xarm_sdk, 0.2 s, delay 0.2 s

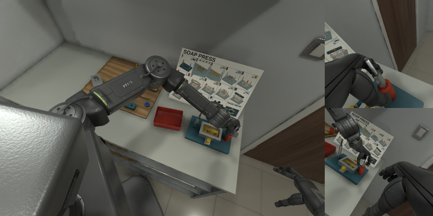R 542 -189 250, -10 26 -96, 72 68 12, 81, tips 13 -10 103, 18 89 104, 3 90 105, -11 90 102, -24 88 86. L 640 36 100, 8 -32 -94, -99 -17 -2, 42, tips 12 -12 104, 20 -66 105, 5 -66 105, -8 -34 52, -18 -34 48. Base. Camera 187 -57 753, 29 47 -83, 88 -47 4
right.set_servo_cartesian([542.4, -188.9, 250.4, 173.1, -14.9, 135.4])
right.set_gripper_position(850)
right.move_thumb(12.6, -10.3, 103.3)
right.move_index(17.7, 89.0, 104.3)
right.move_middle(3.3, 89.5, 105.3)
right.move_ring(-10.5, 89.9, 102.2)
right.move_little(-23.6, 87.9, 85.7)
left.set_servo_cartesian([640.4, 35.5, 100.2, -178.7, -19.2, -80.7])
left.set_gripper_position(442)
left.move_thumb(12.1, -11.8, 104.2)
left.move_index(20.0, -66.4, 105.2)
left.move_middle(5.1, -66.2, 105.1)
left.move_ring(-8.4, -34.0, 52.4)
left.move_little(-18.4, -33.7, 47.9)
base.move(0.0, 0.0, 0.0)

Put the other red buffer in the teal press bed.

right.set_servo_cartesian([542.4, -189.0, 250.3, 173.1, -14.8, 135.3])
right.move_thumb(12.5, -10.3, 103.3)
left.set_servo_cartesian([639.1, 45.3, 104.6, -178.7, -19.7, -79.2])
left.move_thumb(12.0, -11.5, 104.2)
left.move_index(20.1, -66.3, 105.2)
left.move_middle(5.0, -66.3, 105.1)
left.move_ring(-8.4, -34.1, 55.4)
left.move_little(-17.5, -33.7, 49.8)
base.move(0.1, -0.2, 0.0)
